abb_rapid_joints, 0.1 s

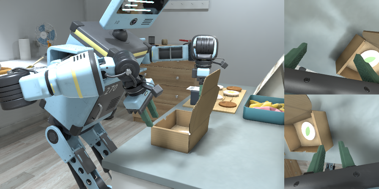R joints 116 83 -72 120 111 -76 42, 439 -329 135, 19 45 -87, -5 -88 -47, 30. L joints 125 18 -80 93 -86 101 -91, 502 44 126, 0 0 -100, 24 -97 0, 104. Torso joints 355. Base. Camera 780 -1100 447, -42 87 -27, 90 44 1
T_ROB_R: MoveAbsJ [116.0,83.4,-72.0,119.6,110.9,-76.1,42.2], vmax, fine, tool0;
T_ROB_R: g_MoveTo 30.2;
T_ROB_L: MoveAbsJ [124.6,18.2,-79.8,92.8,-85.7,101.1,-90.6], vmax, fine, tool0;
T_ROB_L: g_MoveTo 104.3;
Set_torso [354.9];
Set_base [0.0,0.0,0.0];

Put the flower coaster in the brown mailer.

T_ROB_R: MoveAbsJ [116.0,83.4,-72.0,119.6,110.9,-76.2,42.2], vmax, fine, tool0;
T_ROB_L: MoveAbsJ [124.1,25.0,-79.2,96.2,-85.3,102.2,-91.5], vmax, fine, tool0;
